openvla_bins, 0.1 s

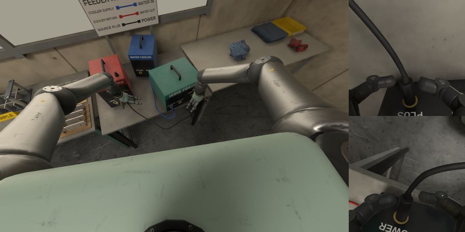R 186 -119 927, 11 27 96, -69 71 -12, 31, tips 0 -25 129, 23 102 130, 0 24 130, -23 100 132. L -365 -92 912, 3 34 94, -98 20 -5, 31, tips 0 25 129, 23 -103 129, 0 -23 130, -23 -99 133. Base. Camera 846, 0 -44 -90

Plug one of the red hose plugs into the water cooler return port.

129 126 115 128 128 128 59 128 128 128 128 128 128 128 128 128 128 128 128 130 126 112 131 127 129 60 128 128 128 128 128 128 128 128 128 128 127 127 128 128 128
